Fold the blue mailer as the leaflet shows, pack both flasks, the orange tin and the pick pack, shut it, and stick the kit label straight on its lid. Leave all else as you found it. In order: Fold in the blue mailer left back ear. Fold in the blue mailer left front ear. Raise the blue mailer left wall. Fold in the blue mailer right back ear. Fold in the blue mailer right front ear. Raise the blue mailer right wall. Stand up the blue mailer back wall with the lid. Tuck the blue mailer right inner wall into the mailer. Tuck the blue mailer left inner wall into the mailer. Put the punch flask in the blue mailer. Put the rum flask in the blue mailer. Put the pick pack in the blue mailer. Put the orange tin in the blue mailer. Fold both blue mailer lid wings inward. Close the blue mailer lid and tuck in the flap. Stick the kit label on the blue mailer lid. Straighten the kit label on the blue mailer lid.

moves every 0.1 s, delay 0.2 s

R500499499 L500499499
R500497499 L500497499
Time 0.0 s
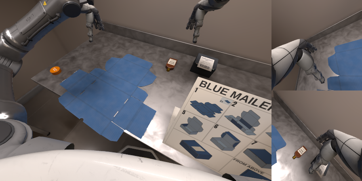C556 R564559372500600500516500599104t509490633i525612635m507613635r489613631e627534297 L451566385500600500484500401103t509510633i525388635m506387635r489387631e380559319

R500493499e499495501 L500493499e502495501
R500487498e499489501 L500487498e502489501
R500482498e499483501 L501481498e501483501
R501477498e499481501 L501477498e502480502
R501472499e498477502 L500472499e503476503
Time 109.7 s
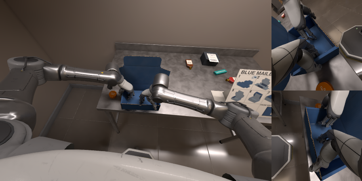C555 R520658331520592467433537564101t509494633i525613635m507610634r489613631e605605291 L480660350476597496403476506034t515472635i525423636m506421636r489425632e393574325

L499501500t500493498i500507498
Rr499500500 L499501500500500501500t500491498r500502500
Rm498526494 L498501500t500490497i499508498
Rm498526495 L498501500500500501500t500489497m500503499r500503499
Lt500489497i499508498
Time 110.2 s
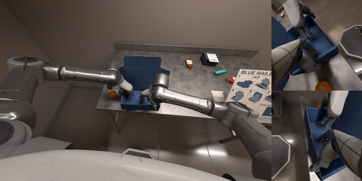C555 R520658331520592467433537564101t509494633i525613635m507610634r489613631e605605291 L480660350475597496403475506027t515469634i525425635m506424635r489426631e393574325

Lt500488497i499509498m500504499r500503499
R502509499496500498500 Lt499487497i499510498
Lt499486496
Lt500485496i499511498m500505499
Rr501500500 Lt500483495i499512497
Lt500482495m500506499
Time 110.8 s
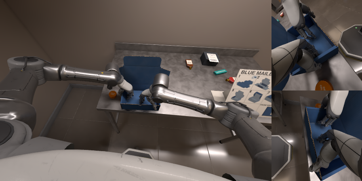C555 R520658331520593468432537564101t509494633i525613635m506610634r488613631e605605291 L480661350474596496404474506026t516467634i525426635m507425635r489427631e393574325

Rm498525495 Lt500481494i499513496m500506498r500503499
L499501500t500480493i499514496m500507498
Lt500479493r500503499
R502503498 Lt499479492i499514496r500503500
R502487496 Lt499478492m499505498
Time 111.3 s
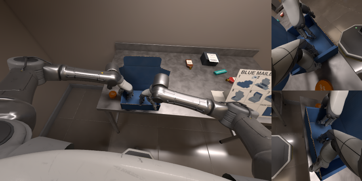C555 R520658331520592467432537564101t509494633i525613635m506610634r489613631e606605291 L479661350474596496404474506022t516466633i525428635m507426634r489428630e393574325

R501470495497501499500t500498500m499523495 Lt499478492i498514496m499505498r500502500
R501456494500504500500t499496500m501497501 Lt499478492m500505498r500503499
R497452492503507502500m502482505 Lt499479492i498515495r500504499
R485455490504508503500m501481505 Lt498480493i498516495m500505499r500504499
R472466488504509503500m501487502 Lt497484494i498515495m500504499r500501500
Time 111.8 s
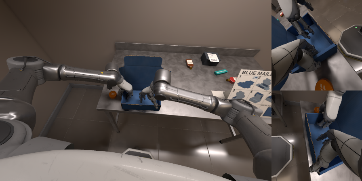C556 R521647328519592466434538565104t509492633i525613635m505633630r489613631e608601291 L479661349474596496404474506014t517461632i525431635m506430633r489431630e393574324

R458481488504509502500 Lt497482493i498516494m500505499r500501500
R449494488504509502500m500498500 Lt497480492i498517494m500505499
R445499488504508503500 Lt497479491i498518493m500506499
R448504488505508503500 Lt497478490i498519493m499507498r500502500
R455514489505508503500 Lt497476489i497520492m499508497
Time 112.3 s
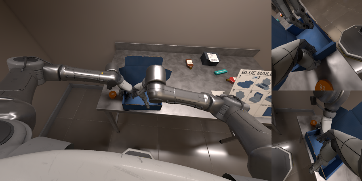C556 R504633324510595471444529578104t509490633i525613635m507613635r489613631e596603297 L479661349474596496404474506005t518456631i525434634m507433633r489434630e393574324

R466518490504507503500 Lt497475488i497521492r500502500
R483512494503504502500 Lt497473487m500508497r500503499
R496504498 Lt497472486i497522491
R501500499 Lt497471485m500509496r500503499
Lt497469484i497523490
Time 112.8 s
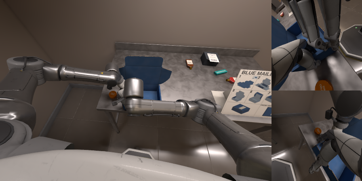C556 R483638320503597477454521586104t509490633i525613635m506613635r489613631e578611297 L480661349474596496404474506005t518456632i525435635m506435633r489435630e393574324

Lt497469484
Lt497469484i496522490m499509496
R502500499 Lt497467483i491516493
R503500499 Lt497466483r500504499
Lt497466483i495519492m500510496
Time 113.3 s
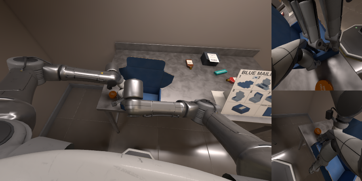C556 R483639320502597478453521586104t509490633i525613635m506613635r489613631e578611297 L480661349474597496404474506004t517458633i531439634m507436633r489434630e393574324

Lt497467484i495521491
Lt496467483r500504499
Lt496467483m500510495
R500502499 Lt496467483
R500506500 Lt496467483
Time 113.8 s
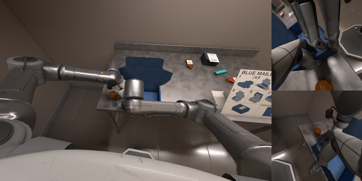C555 R483639320502597478453521586104t509490633i525613635m506613635r489613631e578611297 L480661349474596496404474506004t517457633i526437635m506436634r489436630e393574324

R501508500 Lt495467483
R501507499 Lt495467483
R501508499e503500498 Lt495467483
R501510498m500501501e503500498 Lt495469484i496519491
R502510498 Lt493476489i496515494m499508496
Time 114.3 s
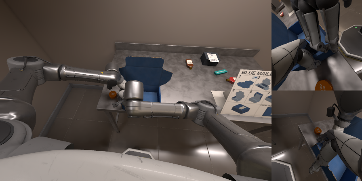C555 R483641320502598479453520586104t509490633i525613635m506612634r489613631e579612296 L479661349474596496404474506004t517457633i526437635m507436633r489436630e393574324

Lt493483493i497510496m500505497r500502499
Rm500503502 Lt494488496i497507498m500504498
Lt495490496i499506498m500503498r501501500
R501508498 Lt495490497m500503499
Rm499504502 Lt495489496m500502499
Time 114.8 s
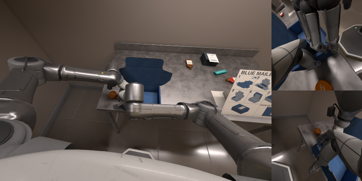C555 R483642321501598481453517587104t509490633i525613635m507611634r489613631e579612296 L479661350474596496404474506006t517459633i525437635m507436633r489436630e393574325

Lt495486495i498508497m500503498
Rm500505502 Lt495486495
Rm500506502 Lt495486495r500502499
Rm500506502 Lt494484494i499509497m500504499
Rm500507502 Lt494484494
R503499497 Lt494483494
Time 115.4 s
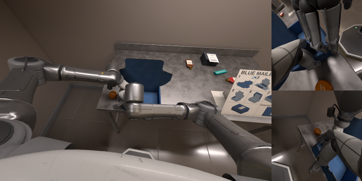C555 R483642321501598482453516587104t509490633i525613635m507611635r489613631e579612296 L479661350474596496404474506006t517459633i525437635m507436633r489436630e393574325

R505479495 Lt494484494
R511463499497498499500m499506500 Lt494485494i498508497
R523459507500495500500m500498499 Lt494486495i498507498
R536466515502492501500m500496498 L502500505t495487496
R543473520503490501500 L506500518t495488496m499503499
